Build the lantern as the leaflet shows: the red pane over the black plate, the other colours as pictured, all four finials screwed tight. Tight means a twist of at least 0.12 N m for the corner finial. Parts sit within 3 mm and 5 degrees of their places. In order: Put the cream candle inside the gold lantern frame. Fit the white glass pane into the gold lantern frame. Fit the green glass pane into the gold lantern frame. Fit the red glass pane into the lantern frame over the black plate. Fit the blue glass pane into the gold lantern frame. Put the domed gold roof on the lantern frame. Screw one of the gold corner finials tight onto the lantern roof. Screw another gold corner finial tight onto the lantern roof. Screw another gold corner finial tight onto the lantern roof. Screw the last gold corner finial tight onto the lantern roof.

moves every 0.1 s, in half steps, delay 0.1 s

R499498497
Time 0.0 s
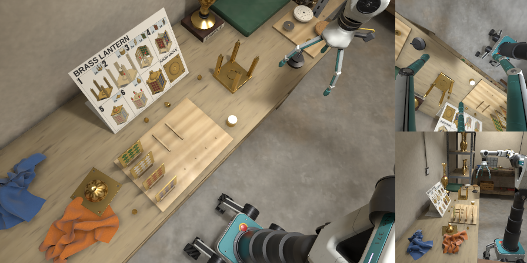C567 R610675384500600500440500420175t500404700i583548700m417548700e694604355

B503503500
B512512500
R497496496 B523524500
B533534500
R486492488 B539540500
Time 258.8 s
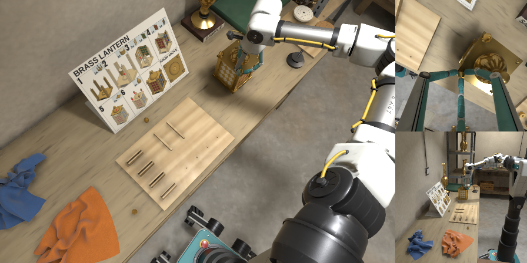C567 R564715406500600500567500574015t500486699i513508699m489507699e631614348

Rt500519493m521487490
Ri479485490
R502496496500502500500m521486490
R500496496500510500500
R500496496500518500500
R499496497500524500500
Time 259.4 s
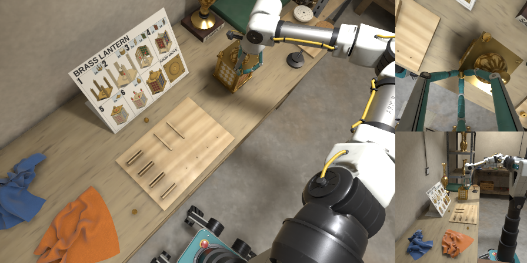C567 R564715406500600500570500571013t500487699i511507699m490507699e631614348

R499496497500526500500
R499496497500526500500
R499496497500528500500
R499496497500528500500t500521492i474485488m522482488
R499496497500528500500t500523491i470484486m524479486
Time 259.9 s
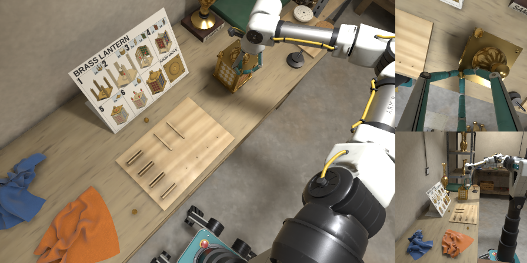C567 R564715406500600499583500556013t500487699i513505699m492509699e631615348

R499496497500528500500t500526489i467483484m526477484
R499496497503526499500i466484484m525476485
R498496499503522499500i466485484m524475485
R500496500502516501500t500525490i465486484m523474485
R500496500500512500500i464487484m522473485
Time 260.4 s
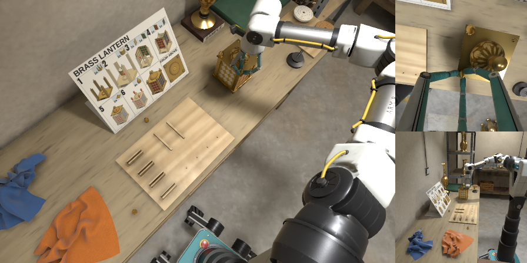C567 R564715405500600500591500541013t500487699i514504699m494510698e631614348

R499498497500500500500
R499498497i464488484m521472486
Ri464489484m520471485
hold
Rt501525490i463489484m520470485
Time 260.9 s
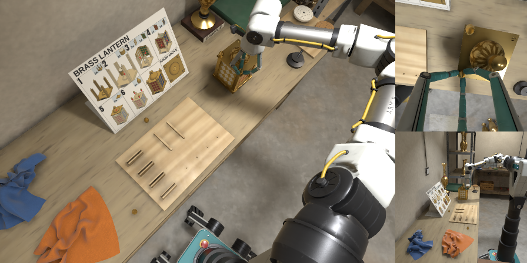C567 R564715405500600500591500542013t500487699i513505699m493509698e631614348

hold
R499498497500492500500t501525490m519468485
R499498497500482500500t501523491i468487486m521475486
R499498497500478500500t500510496i484496495m509489495
R499498497500484500500t500499500i501500500m500501500
Ri501500500m500501500
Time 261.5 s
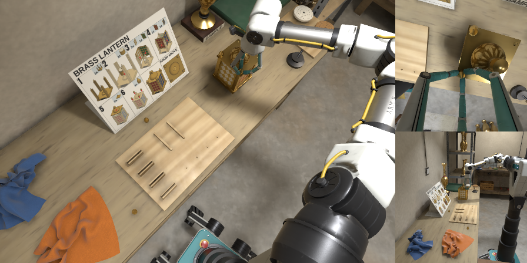C567 R564715405500600500586500551015t500486699i514506699m492510699e631614348

Rt500498500i501500500m499501500
Rt500498500i501500500m499500500
Rt500497500i503501500m497501500
Rt500495500i504504500m492501500
hold
Rt500497501i501503500m495500501
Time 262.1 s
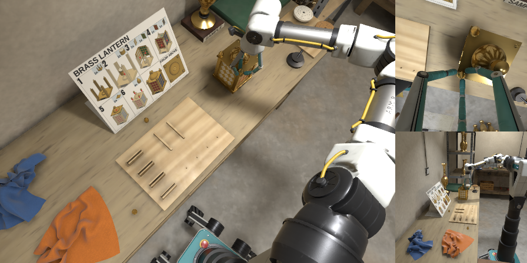C567 R564715405500600500586500552028t500480699i519510700m484512699e631615348

R502482496m498499501
R500460496t500499501i500501500m498499501
R483446489500488500500t500498500i501501500m498500500
R460448478500470500500
R426468466500446500500
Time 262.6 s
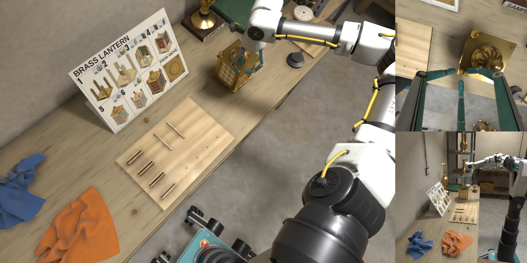C567 R561708404500600500582500557033t500477700i520511700m480511700e631613348

R400492455500428500500
R385512448500414500500
R380522445500406500500
R377528446500402500500
R377530446502398501500
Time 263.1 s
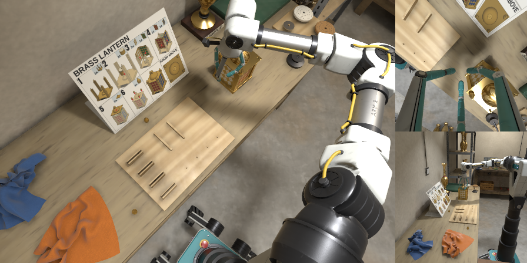C567 R538710395500600500535500594033t500477700i520511700m480512700e620633352

R377534446502396501500
R380534445502396501500
R383536444500394500500
R382538446500394500500e401558507
R383540447501394498500e400548504
